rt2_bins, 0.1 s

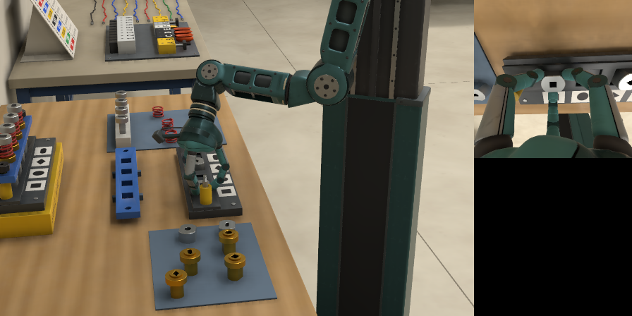R 183 -322 883, 1 0 -100, -100 2 -1, 36, tips 0 -26 153, 23 13 152, -23 13 152. Base. Camera 1592 364 1627, -84 -36 -40, -38 92 -1

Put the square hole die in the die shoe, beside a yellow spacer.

0 128 128 134 128 128 128 187 128 126 128 129 128 128 127 128 128 128 128 128
